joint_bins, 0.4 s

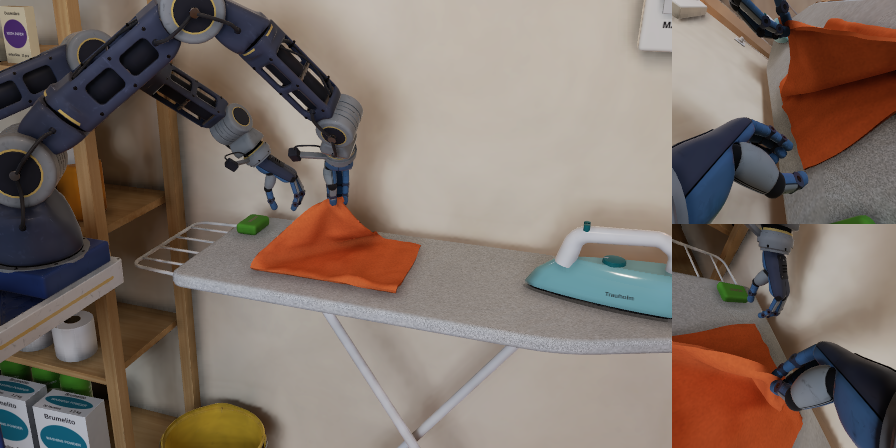R joints 58 44 9 92 46 42 -107, 619 -503 1016, 0 0 -100, 94 35 0, 0, tips 12 38 101, 18 49 105, 1 47 105, -10 41 103. L joints -33 63 8 64 37 24 -71, 724 -345 954, 7 -2 -100, -28 96 -4, 30, tips 12 -18 104, 18 -60 106, 3 -60 105, -10 -61 102. Torso joints 629. Camera -602 -962 1465, 88 32 -36, 35 -94 0

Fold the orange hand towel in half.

128 128 128 128 128 128 128 0 128 128 128 128 128 128 128 128 128 128 128 128 126 140 126 111 125 132 129 94 128 128 128 128 128 128 128 128 128 128 128 128 128
